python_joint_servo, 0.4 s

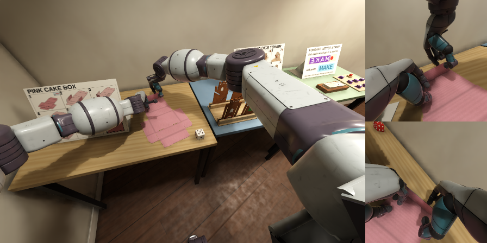R joints 97 21 -103 56 84 -46 19, 922 -93 50, -14 -5 -99, 93 34 -15, 24, tips 24 27 134, 25 88 135, 8 54 93. L joints 87 27 -98 84 16 -51 98, 864 -6 28, 30 -18 -94, -95 -8 -29, 14, tips 21 -41 154, 30 -75 154, 6 -76 155. Torso joints 530. Base. Camera 145 -24 643, 62 -20 -76, -31 -95 0
right.servo_j([1.700, 0.371, -1.796, 0.969, 1.459, -0.797, 0.337])
right.gripper.move(0.024)
right.move_thumb(0.024, 0.027, 0.134)
right.move_index(0.025, 0.088, 0.135)
right.move_middle(0.008, 0.054, 0.093)
left.servo_j([1.516, 0.464, -1.711, 1.460, 0.281, -0.883, 1.716])
left.gripper.move(0.014)
left.move_thumb(0.021, -0.041, 0.154)
left.move_index(0.030, -0.075, 0.154)
left.move_middle(0.006, -0.076, 0.155)
torso.move(0.530)
base.move(0.000, 0.000, 0.000)

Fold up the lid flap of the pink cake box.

right.servo_j([1.695, 0.362, -1.787, 0.947, 1.470, -0.803, 0.316])
right.move_index(0.025, 0.089, 0.135)
right.move_middle(0.008, 0.054, 0.094)
left.servo_j([1.502, 0.457, -1.712, 1.441, 0.258, -0.871, 1.728])
left.gripper.move(0.022)
left.move_thumb(0.020, -0.033, 0.155)
torso.move(0.529)
